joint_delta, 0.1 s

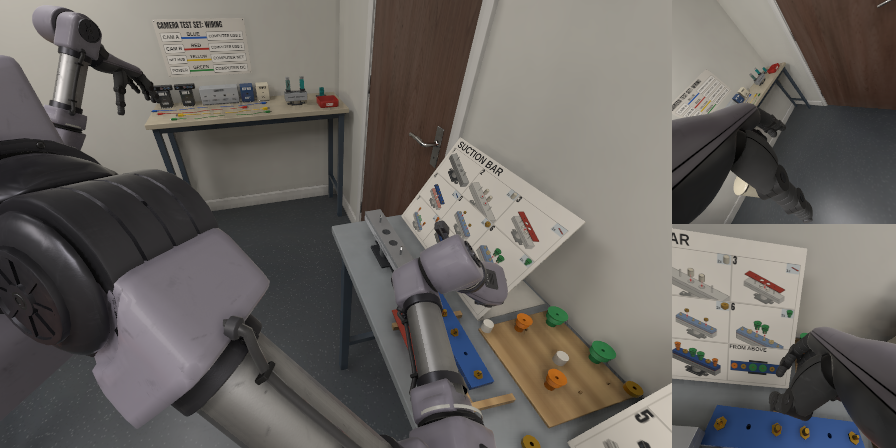R joints -16 52 115 10 -67 106, 459 -519 117, 43 17 -89, 35 -94 -1, 12, tips 16 25 123, 22 61 123, 5 43 73, -11 40 65, -27 38 59. L joints 48 28 98 29 -108 4, 593 426 346, 0 0 -100, -100 0 0, 96, tips 15 12 123, 26 -105 124, 5 -106 125, -16 -106 122, -40 -102 103. Torso joints 516. Base. Camera -51 -409 623, 74 27 -62, 35 -94 1

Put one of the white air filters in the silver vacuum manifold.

R443522465470560636509t500496501i501511502m500500502r500500501l500500500 L500500500499500499500 B500500500
